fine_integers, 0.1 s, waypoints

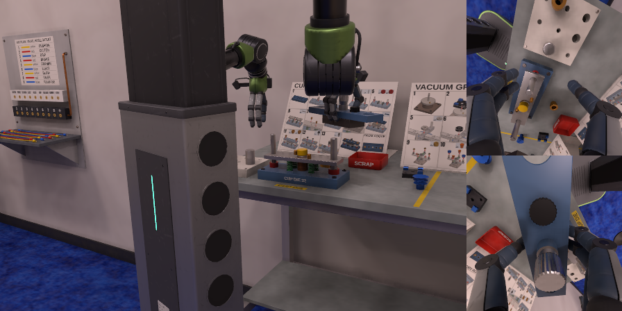R 463 30 204, -5 2 -100, -97 22 5, 48, tips 0 -30 145, 12 35 147, -12 35 147. L 378 294 179, 0 0 -100, 84 54 0, 76, tips 0 46 146, 12 -47 147, -12 -47 147. Base. Camera -558 -728 387, 61 76 -23, 77 -63 -5
46348,2965,20386,19520,-24334,-755,4768,0,-2977,14451,1152,3499,14707,-1152,3501,14717,37848,29393,17853,-15003,-27547,20,7639,0,4632,14565,1151,-4714,14701,-1151,-4722,14701,0,0,0

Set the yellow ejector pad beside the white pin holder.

48511,-2609,20118,16975,-26161,-611,3279,0,945,12481,1151,-103,13473,-1151,1,13563,39406,21706,17587,-17047,-26427,36,6977,0,4334,14564,1152,-4413,14600,-1151,-4421,14600,30,-35,0
